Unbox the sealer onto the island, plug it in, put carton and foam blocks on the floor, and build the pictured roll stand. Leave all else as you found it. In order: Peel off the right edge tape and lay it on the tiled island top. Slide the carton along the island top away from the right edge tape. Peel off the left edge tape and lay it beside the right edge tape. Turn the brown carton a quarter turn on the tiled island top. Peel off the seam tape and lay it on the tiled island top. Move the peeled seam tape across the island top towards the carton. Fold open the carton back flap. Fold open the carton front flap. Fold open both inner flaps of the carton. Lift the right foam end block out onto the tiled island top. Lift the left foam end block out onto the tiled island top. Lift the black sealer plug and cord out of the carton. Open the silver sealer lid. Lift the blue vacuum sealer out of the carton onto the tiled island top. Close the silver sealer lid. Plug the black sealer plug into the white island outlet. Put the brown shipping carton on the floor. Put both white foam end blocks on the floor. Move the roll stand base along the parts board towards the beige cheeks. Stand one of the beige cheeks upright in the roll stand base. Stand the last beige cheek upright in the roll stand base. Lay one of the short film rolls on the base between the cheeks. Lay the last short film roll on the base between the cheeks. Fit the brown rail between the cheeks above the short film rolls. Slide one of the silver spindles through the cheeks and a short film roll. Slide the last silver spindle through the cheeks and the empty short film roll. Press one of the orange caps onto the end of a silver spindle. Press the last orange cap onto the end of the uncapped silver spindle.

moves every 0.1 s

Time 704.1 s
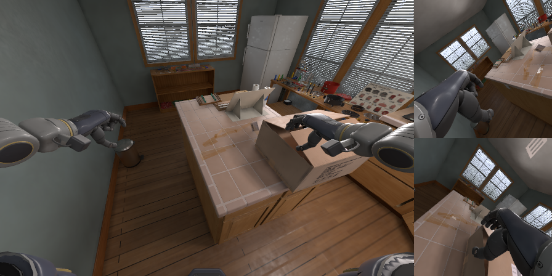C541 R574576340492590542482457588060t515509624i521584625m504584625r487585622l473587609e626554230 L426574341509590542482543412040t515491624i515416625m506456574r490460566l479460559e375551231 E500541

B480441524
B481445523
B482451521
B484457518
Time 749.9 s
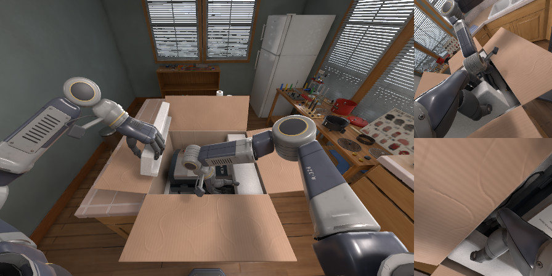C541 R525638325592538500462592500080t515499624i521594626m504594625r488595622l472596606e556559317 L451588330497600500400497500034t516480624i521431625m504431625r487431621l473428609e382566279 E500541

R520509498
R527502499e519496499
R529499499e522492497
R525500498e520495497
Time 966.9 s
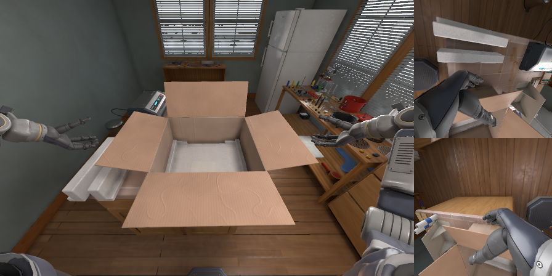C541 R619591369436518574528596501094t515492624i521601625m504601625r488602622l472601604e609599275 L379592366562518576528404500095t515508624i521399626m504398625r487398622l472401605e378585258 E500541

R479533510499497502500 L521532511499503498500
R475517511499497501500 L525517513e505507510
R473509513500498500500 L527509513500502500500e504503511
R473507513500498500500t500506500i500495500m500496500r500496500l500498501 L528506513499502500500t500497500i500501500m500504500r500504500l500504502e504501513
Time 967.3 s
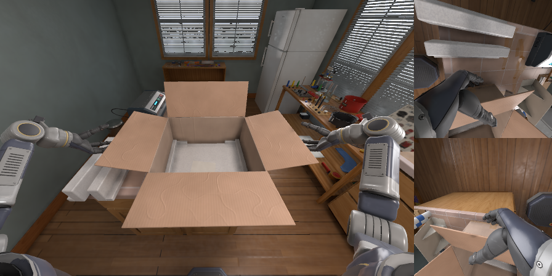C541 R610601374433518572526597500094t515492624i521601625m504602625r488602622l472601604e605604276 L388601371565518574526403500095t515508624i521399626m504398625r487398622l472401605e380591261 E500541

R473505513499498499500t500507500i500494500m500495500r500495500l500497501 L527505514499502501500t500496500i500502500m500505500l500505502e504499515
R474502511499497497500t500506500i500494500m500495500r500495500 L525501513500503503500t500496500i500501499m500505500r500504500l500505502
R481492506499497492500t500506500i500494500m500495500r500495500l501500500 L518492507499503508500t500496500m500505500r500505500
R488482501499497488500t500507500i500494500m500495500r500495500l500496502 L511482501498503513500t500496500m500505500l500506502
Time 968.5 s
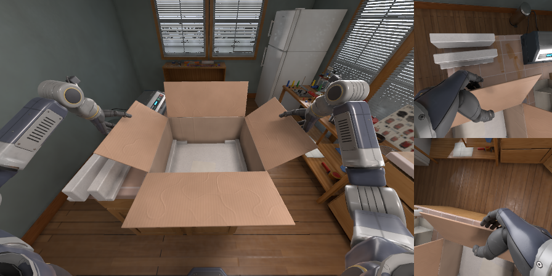C541 R587586380443555560570571501051t515514624i521578625m504582625r488583621l473584609e605589289 L411586378556556562570428502070t515493625i521398626m504417625r488416622l472422609e380566276 E500541

R484484499497497486500t500504500i500495500m500495500r500495500l500496500 L516484500497503514500t500496500m500505500r500505500l500505500e509475517
R483486499497497486500i500495500m500495500r500495500l500496500 L517485500496503514500t500496500m500505500r500505500l500505500e511476518
R482487499496498486500t500503500i500495500m500495500r500495500l500502500 L519487500496503514500t500496500m500505500r500505500l500505500e514476520
R481487499496498486500t500503500i500496500m500495500r500495500 L519488500495502514500t500496500m500505500r500505500l500505500
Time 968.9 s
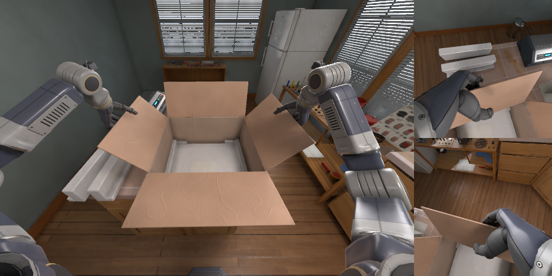C541 R581581380452568555582557501042t515517624i521572625m504577625r488577621l473580609e603579295 L417581378546568556582443501063t515488625i521398626m504423625r488422622l472428609e385555283 E500541

R480488499496497486500t500504500i500495500m500495500r500495500 L519489499495502514500t500496500m500505500r500505500l501500500
R481488499496497486500i500495500m500495500r500495500 L519488499496503514500t500496500m500505500r500505500l500499500e520485522
R483490499496498488500t500504500i500501500m500495500r500495500l500501500e490475512 L518489499496502512500t500496500m500505500r500505500l500498500e520493522
R486492499497498490500i500502500m500495500r500495500e493475508 L515491499497501510500t500496500m500505500r500505500
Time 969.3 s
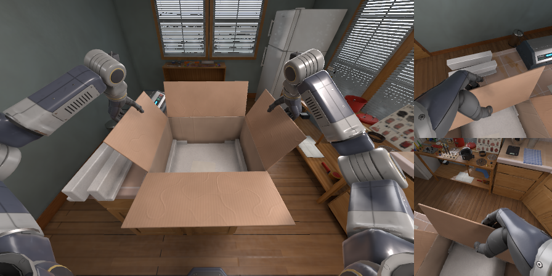C541 R572576380468582548593536501032t516522624i521568625m504569625r488570622l473584609e598568301 L425576378530582549593464502054t515483625i521398625m504429625r488429622l472429609e393548292 E500541

R492495498498499494500t499504500m500495500r500495500e496485504 L508495499498501506500t500496500m499500500r500505500
Rm500499500r500495500 Lt500496500m500499500r500505500
R500499498t500504500r500495500 L500499498t500496500r500505500
Rt500504500r500495500 Lt500496500r500500499
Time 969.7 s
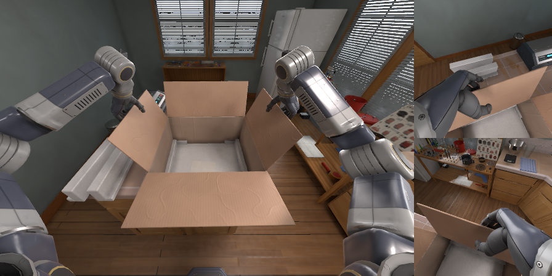C541 R570575379472584547595531501027t515526624i521570625m504567626r488564622l472585609e598564302 L427575378526584547595469502049t515478625i521398625m504430625r488435622l472429609e395546294 E500541

Rr500501500 Lt500495500r500499500
Rt500503500 Lt500496500
Rt500503500 Lt500496500
Rt500503500 Lt500496500
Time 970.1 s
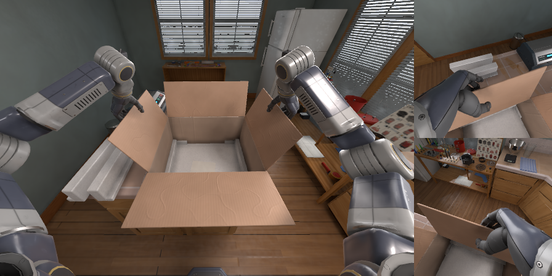C541 R570575379472584547595531501023t515530624i521570625m504567626r488565622l472585609e598564302 L427575378526584547595469501044t515473625i521398626m504430625r488434622l472429609e395546294 E500541

Rt500503500 Lt500496500
Rt500503500 Lt500496500
Rt500503500 Lt500496500
Rt500503500 Lt500496500
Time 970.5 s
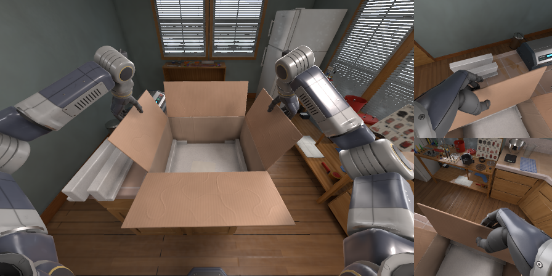C541 R570575379472584547595531501020t515533624i521570625m504567626r488565622l472585609e598564302 L427575378526584547595469501040t515469625i521398625m504430625r488434622l472429609e395546294 E500541

Rt500503500 Lt499496500
Rt500503500 Lt499496500
Rt500503500 Lt500496500
Rt500503500 Lt500496500
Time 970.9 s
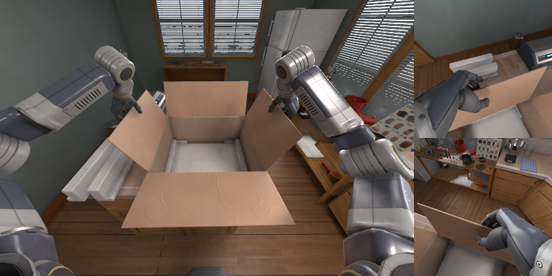C541 R570575379472584547595531501016t515537624i521570625m504567626r488565622l472585609e598565302 L427575378526584547595469501034t515463625i521398625m504430625r488434622l472429609e395546294 E500541

Rt500503500 Lt500496500
Lt500496500
Rt499503500 Lt500497499i499500500m500502500r500487500l500489500
R501499499t499503500 Lt501490496i500505501m500505499r500486500
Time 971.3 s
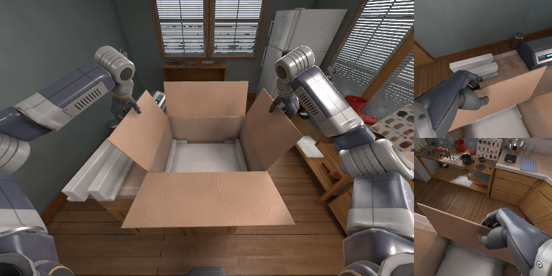C541 R570575379472584547595531501013t516540624i521570625m504567626r488565622l472585609e598564302 L427575378526584547595469501030t515459625i521398626m504430625r488433622l472428609e395546294 E500541

Rt500500499i500498500m500498500l500501500 Lt502481491i500511502m500507498
Rt501506497i500494499m500496499r500498499 Lt503477488i500514502m500508497l500499500
R500499498t502515494i499489498m500493498r500497499l500499500 Lt502484492r500501499
Rt503523489i499486496m500492497r500497499l500499500 Lt502489494m500509497r500503499
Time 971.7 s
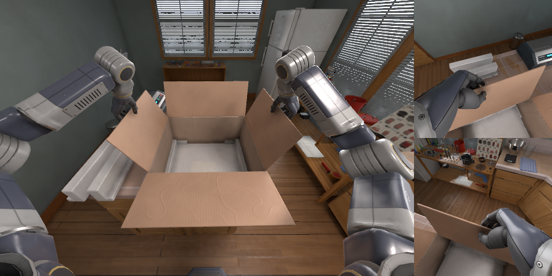C541 R570575380472584547595531501002t516547622i521564625m504564625r488564621l472585609e598564302 L427575378526584547595469501008t516445619i521413628m504431625r488420622l472419609e395547294 E500541

Rt502520490r500497499 Lt501492496i500502501
Rm500493497l500499500 Lt501491495m501512496r500502500
Rt502518491r500497499 Li500502500r500500501
Lr500499500
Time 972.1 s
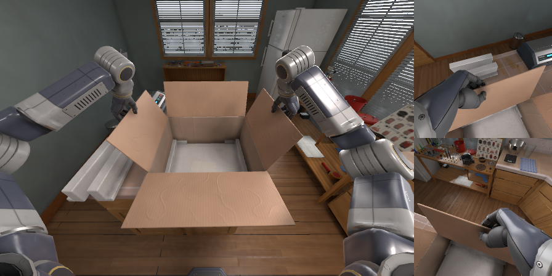C541 R570575379472584547595531501000t516549621i521563625m504563625r488564621l472584609e598564302 L427575378526584547595469501007t516445619i521414629m504432625r488423621l472419610e395546294 E500541

Ri500489496 Lr500498500
hold
Lr500501500
Lt501491495r500503500
Lr500502500
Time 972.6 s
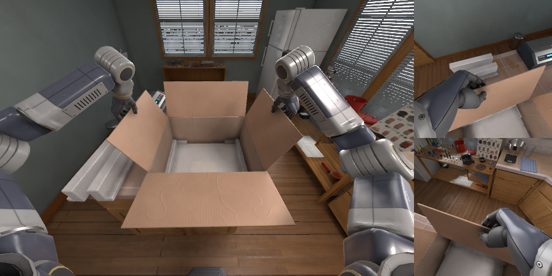C541 R570575379472584547595531501000t516549622i521563624m504563625r487564621l472584609e598564302 L427575378526584547595469501007t516446619i521416628m504432625r488423621l472419610e395546294 E500541

Lr500499500
Lr500497500
hold
Lr500501500
Lr500503500
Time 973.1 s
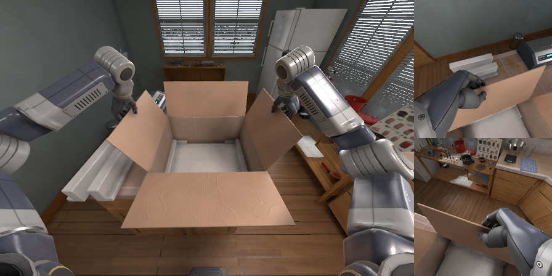C541 R570575379472584547595531501000t516549622i521563624m504563625r487564621l472584609e598564302 L427575378526584547595469501007t516446619i521416628m504432625r488422621l472419610e395546294 E500541

hold
Lr500499500
Lt501491496r500497500
R500498497
Lr500501500
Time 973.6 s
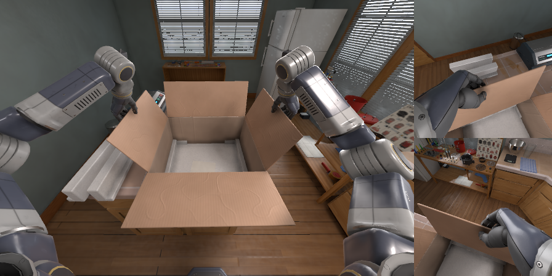C541 R570575379472584546595531501000t516549622i521563624m504563625r487564621l472584609e598564302 L427575378526584547595469501007t516446620i521416628m504432625r488421621l472419610e395546294 E500541

Lm500512496r500504500
hold
Lr500499500
R500495498 L501496498r500497500
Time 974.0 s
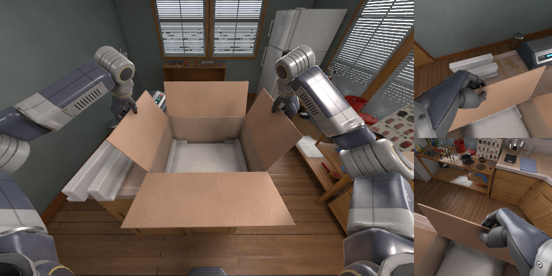C541 R570575379472584547595531501000t516549622i521563624m504563625r487564621l472584609e598564302 L427575378526584547595469501007t516446620i521416628m504432625r488424622l472419610e395546294 E500541

R500491498e500490500 L501492498e504503505
R501487498e500484500 L500487498m501512495r500501500e504503505
R501484497e500484500 L499485498r500503500e505501505
R500483497e499484500 L499483497e505499504
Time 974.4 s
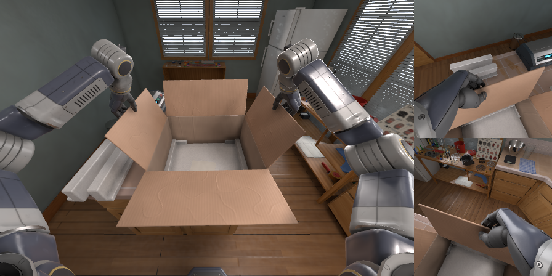C541 R570571379472584546595531501000t516549622i521563624m504563625r487563621l472584609e598559301 L427572378527584547595469501007t516446620i521416628m504432625r488422622l472419610e396547295 E500541

R501483497e498484500 L500483497r500499500e506499505
R501484498e498485500 L500484498r500497500e506500505
R500486498e498486500 L500487498e506500505
R500490498e498490500 L500490498r500501500e504499503
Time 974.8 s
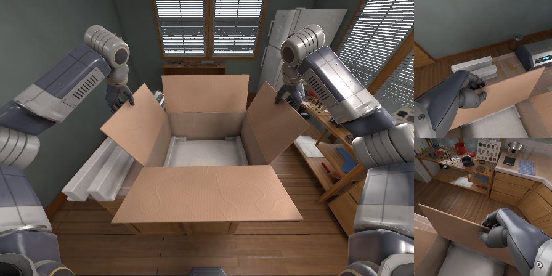C541 R570564379472584547595531501000t516549622i521563624m504563625r487563621l472584609e598553301 L427564378527584547595469501007t516446620i521416628m504433625r488422622l472419610e398547297 E500541

Re499496500 Lr500503500e503500502
hold
Lr500499500
Lt502490495r500497500
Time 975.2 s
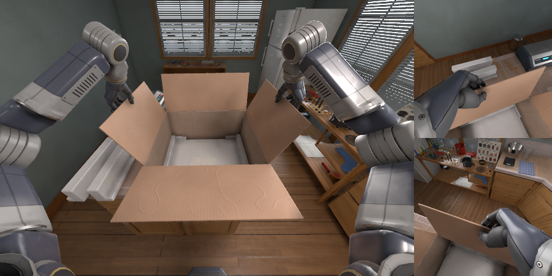C541 R570563379472584547595531501000t516549622i521563624m504563625r487563621l472584609e598551300 L427563378527584547595469501007t516446620i521416628m504433625r488424622l472419610e398546297 E500541

R500496497e498497501 L500496498e501497501
R500490497e498491501 L500490498r500501500e501491501
R500482498e498484502 L499482497r500503500e502484502
R500475498e497478502 L499475497m500512495e502479502
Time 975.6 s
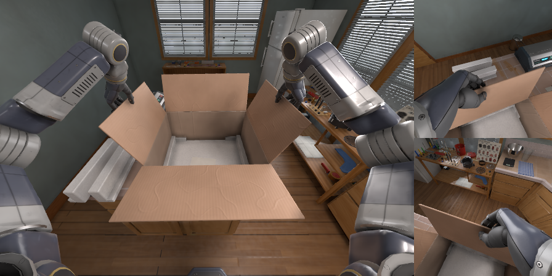C541 R570563379472584547595531501000t516549622i521563624m504563625r487563621l472584609e598551300 L427563378526584547595469501008t516447620i521416628m504433625r488423622l472419610e398546297 E500541

R500471497e497475502 L500471497r500499500e503476502
R501472497e497475501 L500472497r500497500e503476502
R501478497e498479501 L500477498e502479502
R500479498e499480501 L500479498r500501500e502480502
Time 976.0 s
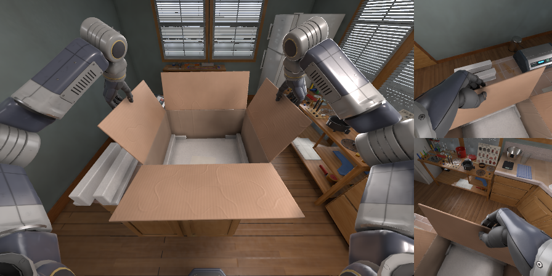C541 R570561379472584547595531501000t516549622i521563624m504563625r487563621l472584609e598549301 L427562377527584547595469501007t516447620i521416628m504433625r488422622l472419610e399545297 E500541

R500477498e498478501 L500478498r500503500e502478501
R500479498e498480501 L500479498e502480501
R501486497e500485501 L500485497r500499500e500485501
Re500493501 Lt501491495r500497500e500492501
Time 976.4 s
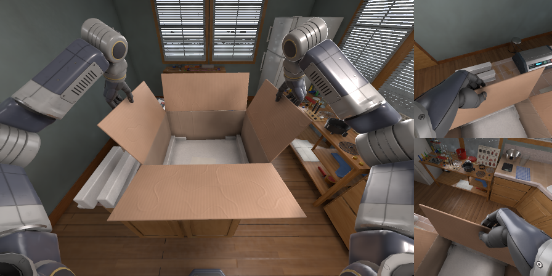C541 R570562379472584546595531501000t516549622i521563624m504563625r487563621l472584609e598551300 L427563377527584547595469501007t516447620i521416628m504433625r488424622l472419610e399546297 E500541

hold
R500498498 Lr500501500
Lr500503500
hold
